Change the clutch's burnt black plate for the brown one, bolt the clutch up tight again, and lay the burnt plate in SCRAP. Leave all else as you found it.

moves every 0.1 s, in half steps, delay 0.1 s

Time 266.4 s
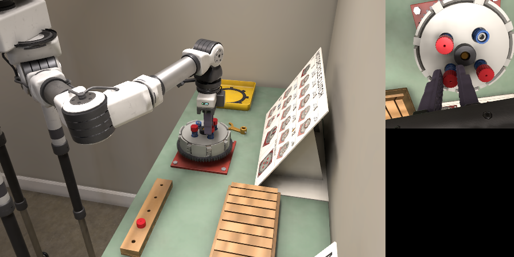C531 R507641485500600500529500596020e445591420

R499500492500620500500
R498500490500620500500
R496500488498620500500
R496500486498620502500
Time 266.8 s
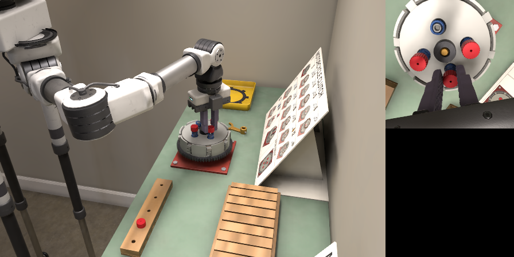C531 R508641486501600501592499538020e445588420

R494500487498620502500
R492498487498620502500e493488497
R490498487496620503500
R486498488497620505500
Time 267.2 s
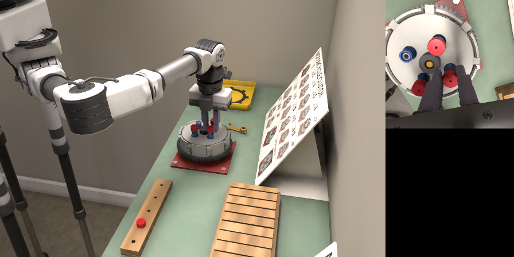C531 R509641485502600501588499452020e444585420

R484498490499620504500
R484498490499618506500
R483498493499618506500
R483498495499618506500
